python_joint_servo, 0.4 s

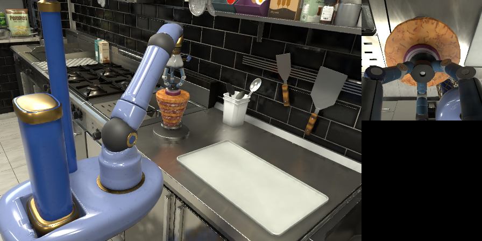R joints -18 39 33 58 -20 87 166, 514 316 262, 0 0 -100, -51 -86 0, 31, tips 0 -23 145, 22 13 146, -18 11 145. Torso joints 591. Base. Camera -312 -729 673, 59 69 -41, 78 -63 6
arm.servo_j([-0.315, 0.683, 0.575, 1.018, -0.349, 1.525, 2.902])
arm.gripper.move(0.031)
arm.move_thumb(0.000, -0.023, 0.145)
arm.move_index(0.022, 0.013, 0.146)
arm.move_middle(-0.018, 0.011, 0.145)
torso.move(0.591)
base.move(0.000, 0.000, 0.000)

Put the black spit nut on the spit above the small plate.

arm.servo_j([-0.316, 0.681, 0.576, 1.021, -0.351, 1.524, 2.897])
arm.gripper.move(0.033)
arm.move_thumb(0.000, -0.024, 0.145)
arm.move_index(0.023, 0.013, 0.146)
arm.move_middle(-0.020, 0.012, 0.145)
